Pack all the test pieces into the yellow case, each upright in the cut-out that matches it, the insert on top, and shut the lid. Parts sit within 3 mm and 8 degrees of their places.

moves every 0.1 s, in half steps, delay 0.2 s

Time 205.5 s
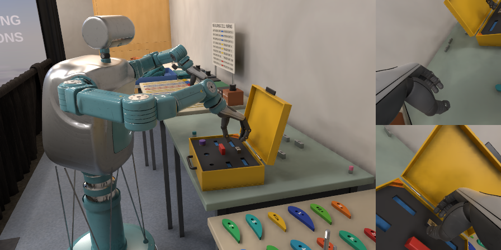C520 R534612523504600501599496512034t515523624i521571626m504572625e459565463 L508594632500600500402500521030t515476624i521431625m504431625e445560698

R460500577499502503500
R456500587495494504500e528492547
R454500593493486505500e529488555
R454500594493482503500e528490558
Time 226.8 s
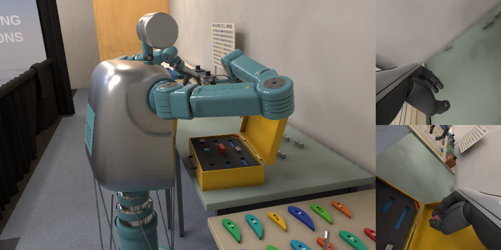C520 R542592541517598491517506598005t515538624i522559625m504558625e551557453 L498594643500600500408500460030t515476624i521431625m504431625e409560661

R472508531507494501500e506502526
R476502514505496502500t500507498i499495498m500497499
R484500504m500497499
hold
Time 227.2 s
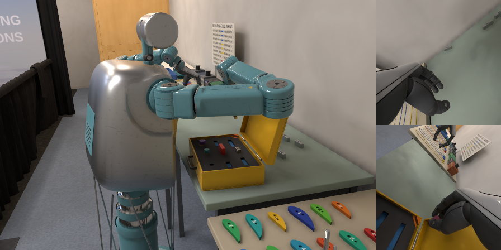C520 R538597552518598497511501599005t515538624i522559625m504558625e554559463 L498594643500600500408500460030t515476624i521431625m504431625e409560661

hold
hold
B499501497
B499503490
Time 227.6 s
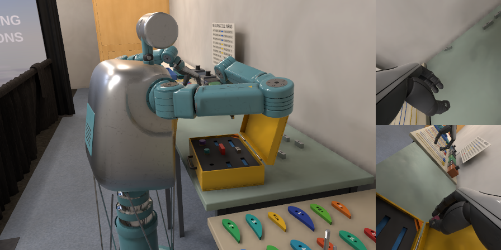C520 R536597553518598498510500600006t515538624i521559625m504558625e555559463 L498594643500600500408500460030t515476624i521431625m504431625e409560661

B498505479
B496507468
B495509458
B495512450
